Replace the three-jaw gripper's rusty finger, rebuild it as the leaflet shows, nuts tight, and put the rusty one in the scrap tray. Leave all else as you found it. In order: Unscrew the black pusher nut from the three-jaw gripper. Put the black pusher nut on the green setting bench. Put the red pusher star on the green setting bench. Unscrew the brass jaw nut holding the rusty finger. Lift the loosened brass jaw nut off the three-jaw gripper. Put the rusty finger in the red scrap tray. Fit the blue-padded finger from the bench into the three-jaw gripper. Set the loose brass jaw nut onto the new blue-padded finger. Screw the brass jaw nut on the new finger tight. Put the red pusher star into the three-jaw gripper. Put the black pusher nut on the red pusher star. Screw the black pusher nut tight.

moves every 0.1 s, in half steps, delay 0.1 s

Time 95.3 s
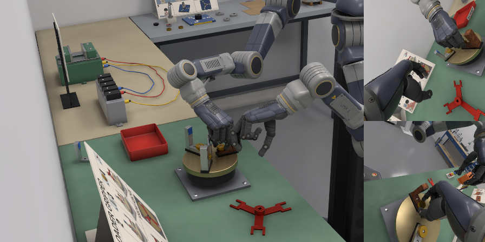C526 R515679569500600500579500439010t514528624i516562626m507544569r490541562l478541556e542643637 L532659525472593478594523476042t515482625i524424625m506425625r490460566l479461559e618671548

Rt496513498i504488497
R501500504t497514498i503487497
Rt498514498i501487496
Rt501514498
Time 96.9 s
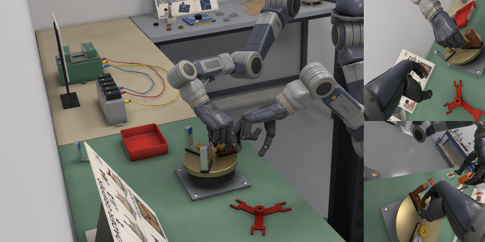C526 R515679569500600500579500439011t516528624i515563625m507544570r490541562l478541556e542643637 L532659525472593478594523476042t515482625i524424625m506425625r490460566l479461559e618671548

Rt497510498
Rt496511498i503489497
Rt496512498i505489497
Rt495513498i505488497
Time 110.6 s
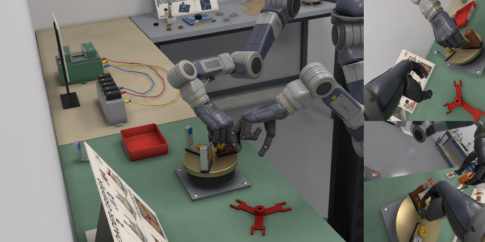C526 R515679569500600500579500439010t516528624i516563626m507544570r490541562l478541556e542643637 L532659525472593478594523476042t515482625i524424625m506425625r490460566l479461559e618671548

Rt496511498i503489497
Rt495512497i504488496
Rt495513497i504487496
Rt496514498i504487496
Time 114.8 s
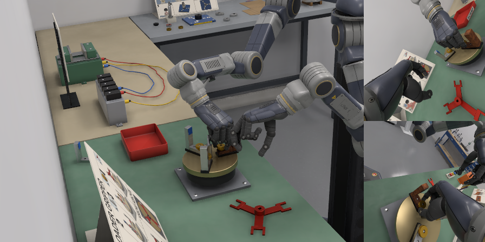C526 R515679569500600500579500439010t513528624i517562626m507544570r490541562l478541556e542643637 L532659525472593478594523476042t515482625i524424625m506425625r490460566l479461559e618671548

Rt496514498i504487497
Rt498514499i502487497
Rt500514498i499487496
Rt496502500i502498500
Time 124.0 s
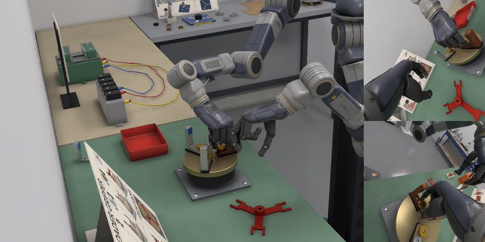C526 R515679569500600500579500439006t507531626i522562626m507543570r490540563l479540557e542643637 L532659525472593478594523476042t515482625i524424625m506425625r490460566l479461559e618671548

Rt502514498i499488497
Rt496501500i503499500
Rt495499499i505502499
Rt497498500i503503500
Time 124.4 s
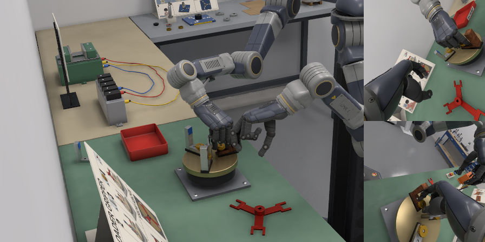C526 R515679569500600500579500439001t501535625i527558626m507543570r490540563l479540557e542643637 L532659525472593478594523476042t515482625i524424625m506425625r490460566l479461559e618671548

Rt503495500i499506500
Rt509492500i492508500
Rt513492500i487508500
Rt512496500i488504500
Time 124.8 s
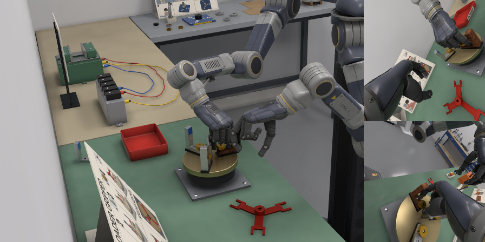C526 R515679569500600500579500439006t501532625i529563625m507544570r490540563l479540557e542643637 L532659525472594478594523476042t515482625i524424625m506425625r490460566l479461559e618671548

Rt507502499i493497499
Rt504509499i498490499
Rt502513498i501487498
Rt499512498i502489498
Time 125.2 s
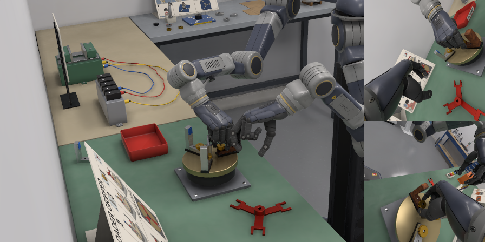C526 R515679569500600500579500439011t514528625i515565625m507543570r490540563l479540557e542643637 L532659525472593478594523476042t515482625i524424625m506425625r490460566l479461559e618671548

hold
Rt497512497i503490497
Ri504489497
Rt497514498i504489497
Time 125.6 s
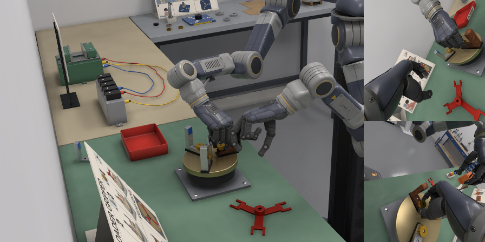C526 R515679569500600500579500439009t512529625i517563625m507543570r490540563l479540557e542643637 L532659525472593478594523476042t515482625i524424625m506425625r490460566l479461559e618671548

Rt498514498i504489497
Rt498515498i503488497
Rt500515498i502488497
Ri500488497
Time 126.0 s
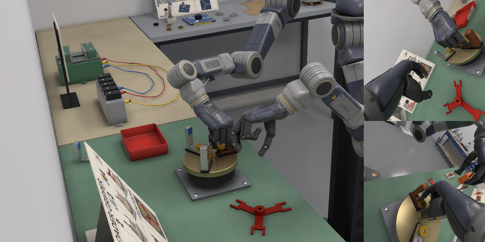C526 R515679569500600500579500439005t506532625i524561625m507543570r490540563l479540557e542643637 L532659525472593478594523476042t515482625i524424625m506425625r490460566l479461559e618671548

Rt497503500i503499500
Rt495500500i504502500
Rt496499500i505503500
Rt500497500i500505500
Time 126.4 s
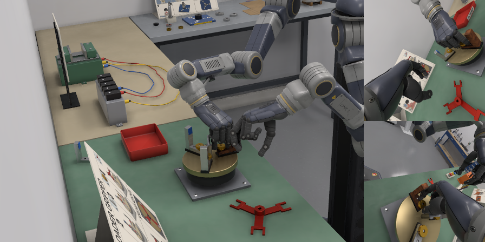C526 R515679569500600500579500439003t500534625i528559626m507544570r490540563l479540557e542643637 L532659525472593478594523476042t515482625i524424625m506425625r490460566l479461559e618671548

Rt506494500i494507500
Rt512492500i488508500
Rt513493500i487505500
Rt509499500i491500500
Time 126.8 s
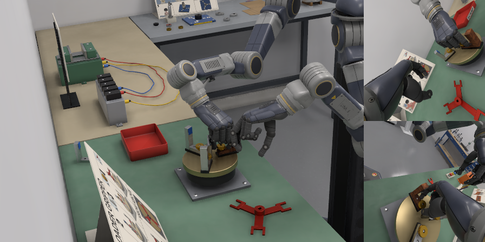C526 R515679569500600500579500439011t505529625i524566626m507544570r490540563l479540557e542643637 L532659525472593478594523476042t515482625i524424625m506425625r490460566l479461559e618671548

Rt505506499i497493499
Rt502512498i500488498
Rt499513497i501488497
Rt499512498i502490498
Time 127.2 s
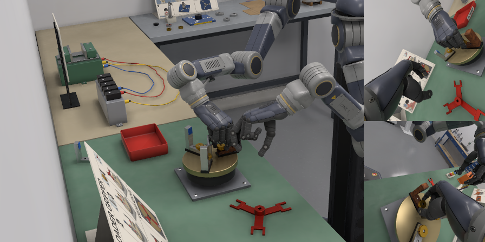C526 R515679569500600500579500439010t514529625i515564625m507543570r490540563l479540557e542643637 L532659525472593478594523476042t515482625i524424625m506425625r490460566l479461559e618671548

Rt498512498
Rt498512498i504489497
Rt497513498i504489497
Rt497514498i505488497
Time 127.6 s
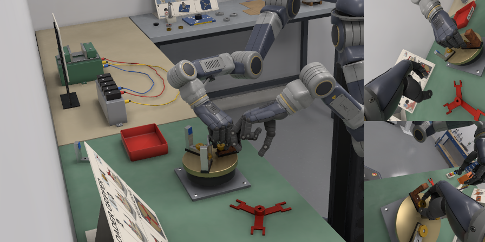C526 R515679569500600500579500439009t512530626i517563626m507543570r490540563l479540557e542643637 L532659525472593478594523476042t515482625i524424625m506425625r490460566l479461559e618671548

Rt498515498i504488497
Rt499515498i502488497
Ri501488497
Rt497503500i503498500
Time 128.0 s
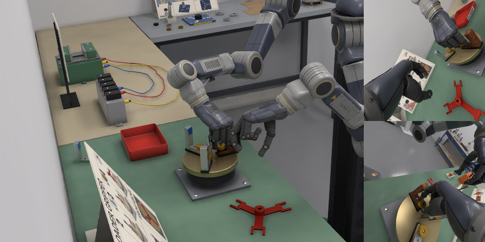C526 R515679569500600500579500439003t504534626i525560626m507543570r490540563l479540557e542643637 L532659525472593478594523476042t515482625i524424625m506425625r490460566l479461559e618671548

Rt497501500i504500500
Rt496499499i504502499
Rt498498500i502503500
Rt504494500i497507500
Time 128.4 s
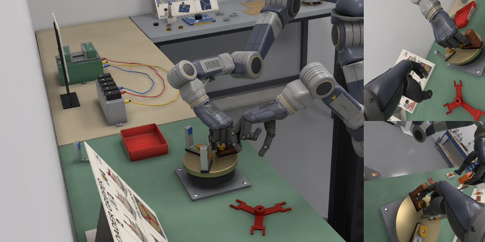C526 R515679569500600500579500439002t499534625i530559625m507543570r490540563l479540557e542643637 L532659525472594478594523476042t515482625i524424625m506425625r490460566l479461559e618671548

Rt510492500i490508500
Rt514493500i487507500
Rt511497500i489502500
Rt507503499i495496499
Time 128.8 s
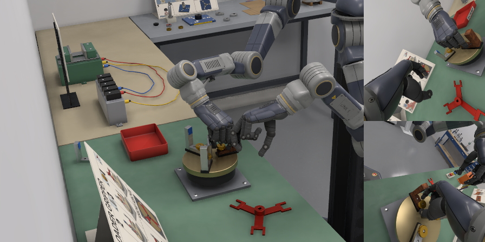C526 R515679569500600500579500439014t511527625i519568625m507543570r490540563l479540557e542643637 L532659525472593478594523476042t515482625i524424625m506425625r490460566l479461559e618671548

Rt503510498i499490498
Rt502513498i501487498
Rt498512498
Ri502490498
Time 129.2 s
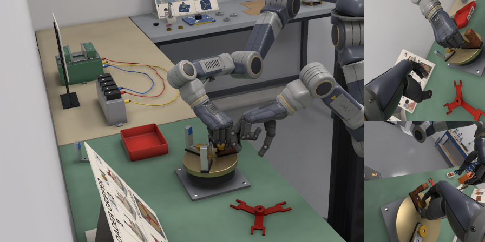C526 R515679569500600500579500439010t515529625i515564625m507543570r490540563l479540557e542643637 L532659525472594478594523476042t515482625i524424625m506425625r490460566l479461559e618671548

Rt497512497i503490497
Rt497513498i504489497
Rt497514498i505489497
Rt497515498i504489497
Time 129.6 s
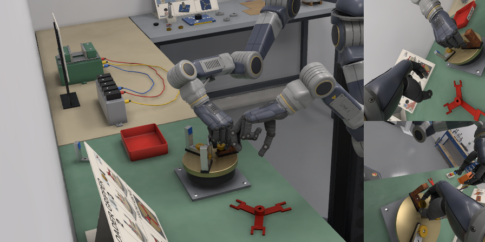C526 R515679569500600500579500439009t511529625i518563625m507543570r490540563l479540557e542643637 L532659525472593478594523476042t515482625i524424625m506425625r490460566l479461559e618671548

Ri503488497
Rt500515498i502488497
hold
Rt496502500i503499500
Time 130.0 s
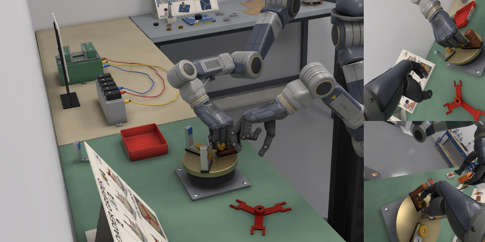C526 R515679569500600500579500439002t503534626i526559625m507543570r490540563l479540557e542643637 L532659525472593478594523476042t515482625i524424625m506425625r490460566l479461559e618671548

Rt495499499i504502500
Ri504503500
Rt501496500i499506500
Rt508492500i493508500
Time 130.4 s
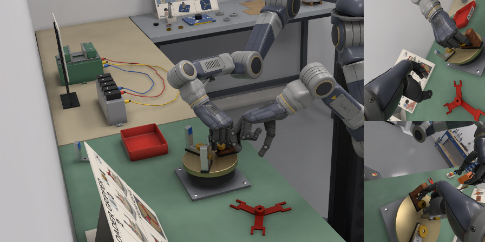C526 R515679569500600500579500439002t499534625i530560625m507543570r490540563l479540557e542643637 L532659525472594478594523476042t515482625i524424625m506425625r490460566l479461559e618671548

Rt513491500i488508500
Rt513494500i488505500
Rt508501500i492498500
Rt504508499i497492499
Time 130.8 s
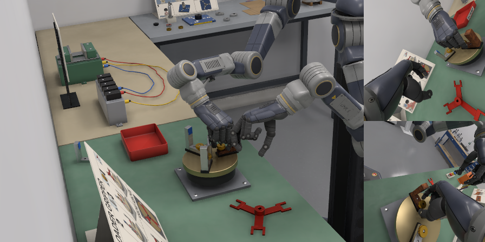C526 R515679569500600500579500439015t513526625i517569625m507543570r490540563l479540557e542643637 L532659525472593478594523476042t515482625i524424625m506425625r490460566l479461559e618671548

Rt502513498i500487498
Rt499512498i501488498
Ri502489498
Rt498512498i503489497
Rt498512497i504489496
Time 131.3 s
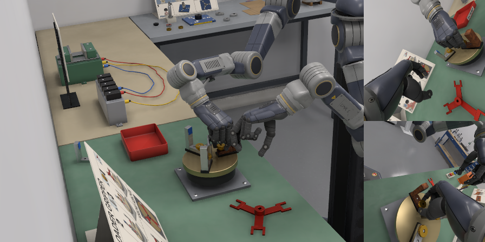C526 R515679569500600500579500439009t513529625i515564626m507543570r490540563l479540557e542643637 L532659525472593478594523476042t515482625i524424625m506425625r490460566l479461559e618671548

Rt497513497i505489496
Rt497514498i505489497
Rt498515498i504488497
Rt499515498i502488497
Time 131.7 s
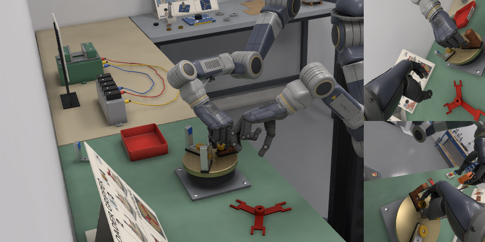C526 R515679569500600500579500439008t509530625i521562625m507543570r490540563l479540557e542643637 L532659525472593478594523476042t515482625i524424625m506425625r490460566l479461559e618671548

Rt501514498i500488497
Rt497503500i502498500
Rt497500500i504501500
Rt496499500i504502500
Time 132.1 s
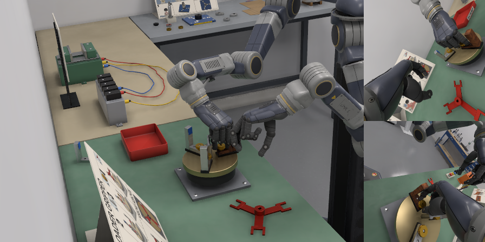C526 R515679569500600500579500439002t502535625i527559626m507543570r490540563l479540557e542643637 L532659525472593478594523476042t515482625i524424625m506425625r490460566l479461559e618671548

Rt499497500i501504500
Rt505494500i495507500
Rt511491500i489508500
Rt514493500i487506500
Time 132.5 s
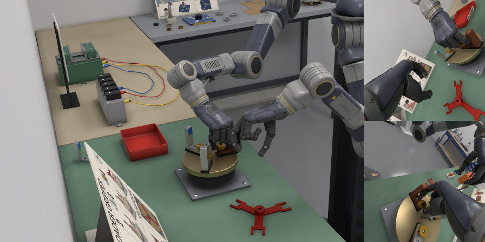C526 R515679569500600500579500439006t500532625i528563626m507543570r490540563l479540557e542643637 L532659525472594478594523476042t515482625i524424625m506425625r490460566l479461559e618671548

Rt511498500i491501500
Rt506505499i496494499
Rt502511498i499489498
Rt501513498i501488498
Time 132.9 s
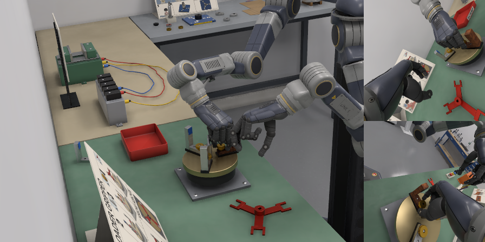C526 R515679569500600500579500439013t515527625i516566625m507543570r490540563l479540557e542643637 L532659525472593478594523476042t515482625i524424625m506425625r490460566l479461559e618671548

Rt498512498
Ri503490498
Rt497512497i504489497
Rt497513497
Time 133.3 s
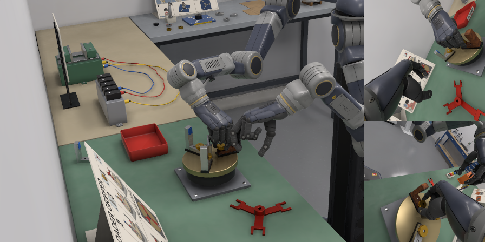C526 R515679569500600500579500439009t514529625i516564626m507543570r490540563l479540557e542643637 L532659525472593478594523476042t515482625i524424625m506425625r490460566l479461559e618671548

Rt497514498i504489497
Rt498515498i504488497
Rt498515498
Rt500515498i501488497
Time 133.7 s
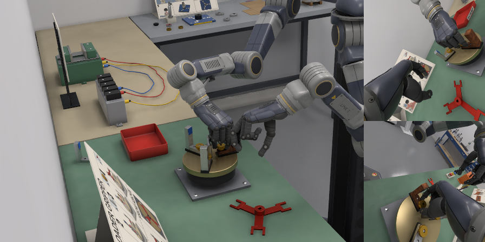C526 R515679569500600500579500439006t507531626i522561626m507543570r490540563l479540557e542643637 L532659525472593478594523476042t515482625i524424625m506425625r490460566l479461559e618671548

hold
Rt496502500i504499500
Rt495499499i505502499
Rt497498500i504503500
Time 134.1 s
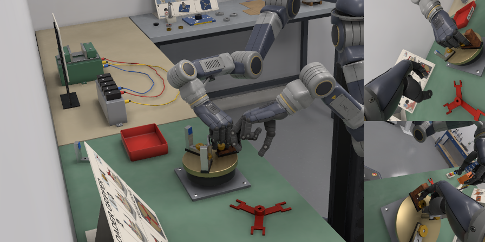C526 R515679569500600500579500439002t502534625i527559626m507543570r490540563l479540557e542643637 L532659525472593478594523476042t515482625i524424625m506425625r490460566l479461559e618671548

Rt502495500i498506500
Rt509493500i492508500
Rt513492500i487508500
Rt512496500i488503500
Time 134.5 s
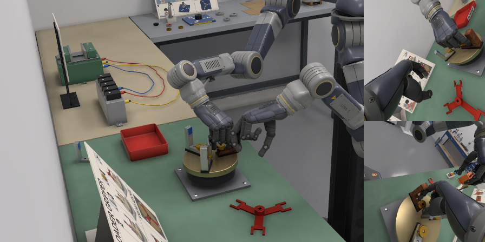C526 R515679569500600500579500439008t503530625i527564625m507544570r490540563l479540557e542643637 L532659525472594478594523476042t515482625i524424625m506425625r490460566l479461559e618671548

Rt507502499i493497499
Rt503509498i498490498
Rt502513498i501488498
Rt499512498i502489498
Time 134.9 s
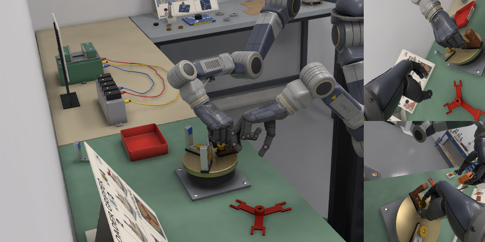C526 R515679569500600500579500439011t514528625i515565625m507543570r490540563l479540557e542643637 L532659525472593478594523476042t515482625i524424625m506425625r490460566l479461559e618671548

hold
Rt498512497i503490497
Rt498512497i504489497
Rt497513497i505489497
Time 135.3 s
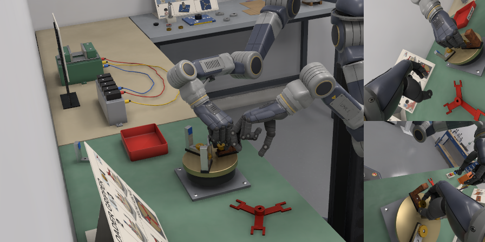C526 R515679569500600500579500439009t513529625i516563625m507543570r490540563l479540557e542643637 L532659525472593478594523476042t515482625i524424625m506425625r490460566l479461559e618671548

Rt497514498i504488497
Rt498515498i503488497
Rt499515499i501488497
Ri500488497
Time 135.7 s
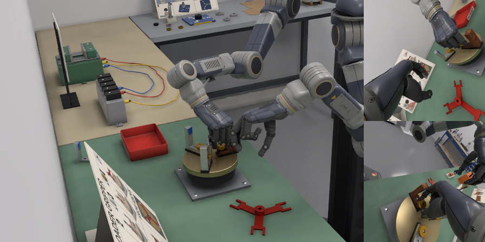C526 R515679569500600500579500439005t506532625i524561625m507543570r490540563l479540557e542643637 L532659525472593478594523476042t515482625i524424625m506425625r490460566l479461559e618671548

Rt497503500i503499500
Rt496500499i504501500
Rt496499500i504503500
Rt500496500i500505500m500500501
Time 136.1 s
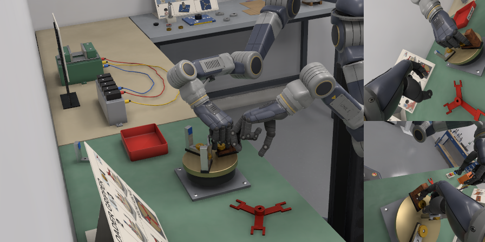C526 R515679569500600500579500439002t500534625i528559626m507544570r490540563l479540557e542643637 L532659525472593478594523476042t515482625i524424625m506425625r490460566l479461559e618671548

Rt507493500i495507500
Rt512491500i488508500
Rt514493500i487505500
Rt509499500i491500500
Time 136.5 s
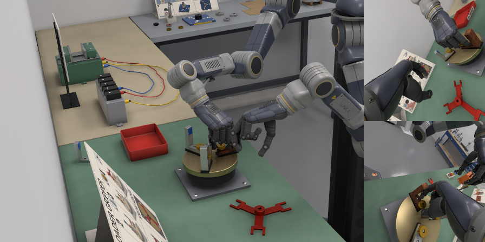C526 R515679569500600500579500439011t505529625i524566626m507544571r490540563l479540557e542643637 L532659525472593478594523476042t515482625i524424625m506425625r490460566l479461559e618671548

Rt505507499i497493499
Rt502512498i500488498
Rt499513498i501488498
Ri502489498
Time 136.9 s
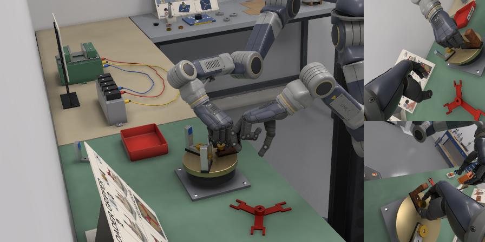C526 R515679569500600500579500439011t514528625i516565625m507544571r490540563l479540557e542643637 L532659525472593478594523476042t515482625i524424625m506425625r490460566l479461559e618671548

Rt498512498i503490497
Rt498512497i504489496
Rt497513497i504489496
Rt497514497i504489497
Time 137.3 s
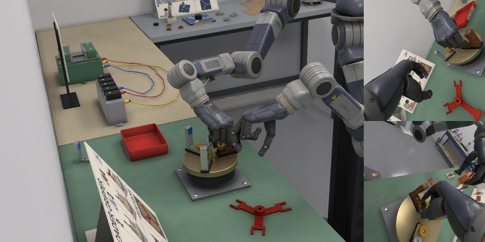C526 R515679569500600500579500439009t512529626i517563626m507544571r490540563l479540557e542643637 L532659525472593478594523476042t515482625i524424625m506425625r490460566l479461559e618671548

Rt498515498i504488497
Rt499515498
Ri501488497
Rt497503500i503498500
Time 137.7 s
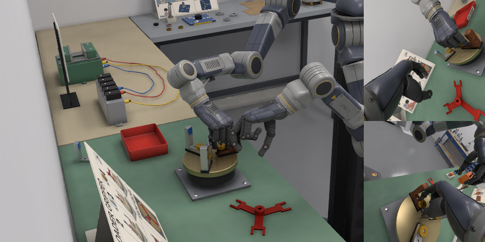C526 R515679569500600500579500439005t505532625i524560625m507544571r490540563l479540557e542643637 L532659525472593478594523476042t515482625i524424625m506425625r490460566l479461559e618671548

Rt496501500i503500500
Rt495499499i504503500
Rt498498500i502504500
Rt504494500i497507500
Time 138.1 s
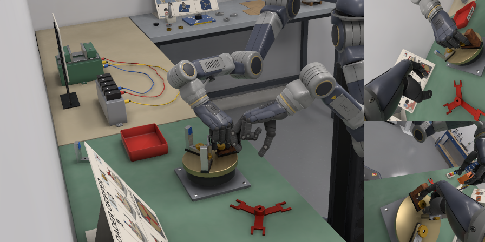C526 R515679569500600500579500439002t500534625i529559625m507544571r490540563l479540557e542643637 L532659525472593478594523476042t515482625i524424625m506425625r490460566l479461559e618671548

Rt510492500i490508500
Rt514492500i487507500
Rt511497500i489502500
Rt507503499i495495499
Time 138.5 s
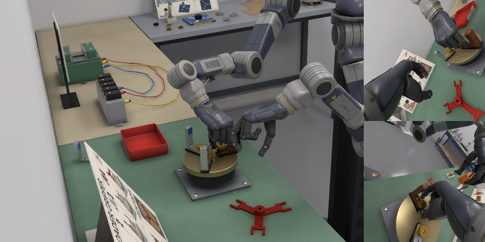C526 R515679569500600500579500439013t508527625i521568625m507544571r490540563l479540557e542643637 L532659525472593478594523476042t515482625i524424625m506425625r490460566l479461559e618671548

Rt503510498i499489498
Rt502513498i501487498
Rt499512498
Rt498512498i502490498
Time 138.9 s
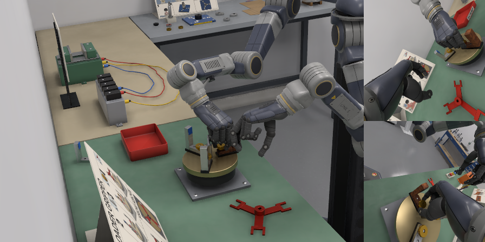C526 R515679569500600500579500439010t514529625i515564625m507544571r490540563l479540557e542643637 L532659525472593478594523476042t515482625i524424625m506425625r490460566l479461559e618671548

Ri504490497
Rt497513498i504489497
Rt497514498i505489497
Rt497514498i504488497
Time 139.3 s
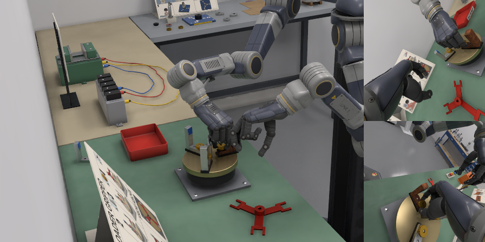C526 R515679569500600500579500439009t511530625i519563625m507544571r490540563l479540557e542643637 L532659525472593478594523476042t515482625i524424625m506425625r490460566l479461559e618671548

Rt499515498i503488497
Rt500515498i501488497
Ri500488497
Rt497502500i503499500
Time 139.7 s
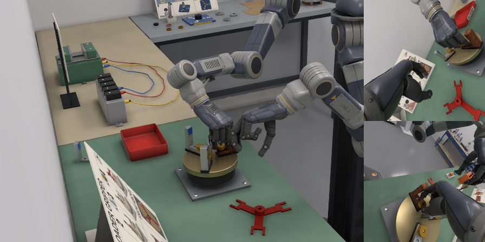C526 R515679569500600500579500439003t503534626i526559626m507544571r490540563l479540557e542643637 L532659525472593478594523476042t515482625i524424625m506425625r490460566l479461559e618671548

Rt496499500i504502500
Ri503503500
Rt501495500i499506500
Rt508493500i493508500
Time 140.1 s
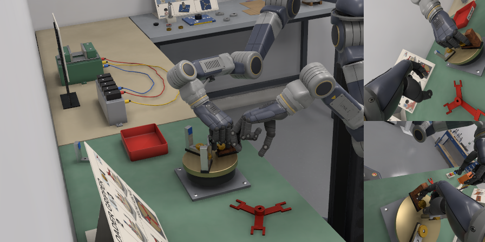C526 R515679569500600500579500439003t499534625i530560625m507544571r490540563l479540557e542643637 L532659525472594478594523476042t515482625i524424625m506425625r490460566l479461559e618671548

Rt513492500i488508500
Rt513494500i488505500
Rt508501500i492498500
Rt504508499i497492499
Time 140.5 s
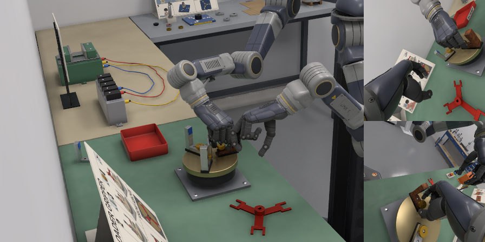C526 R515679569500600500579500439015t511526625i519568626m507544571r490540563l479540557e542643637 L532659525472593478594523476042t515482625i524424625m506425625r490460566l479461559e618671548

Rt502513498i501487498
Rt499512497i502488497
hold
Rt497511498i502490497
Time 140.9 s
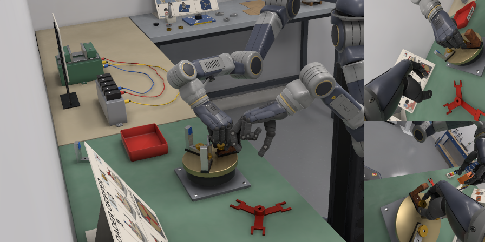C526 R515679569500600500579500439010t515529625i516564626m507544571r490540563l479540557e542643637 L532659525472593478594523476042t515482625i524424625m506425625r490460566l479461559e618671548

Rt497512498i503489497
Rt497513498i505489497
Rt497514498i505489497
Rt498515498i504488497
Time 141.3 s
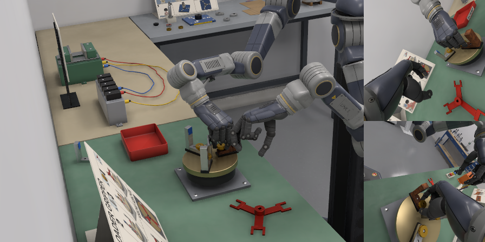C526 R515679569500600500579500439008t509530625i521562626m507544571r490540563l479540557e542643637 L532659525472593478594523476042t515482625i524424625m506425625r490460566l479461559e618671548

Rt500515498i502488497
Rt501514498i500488497
Rt497503500i502498500
Rt496500500i504501500
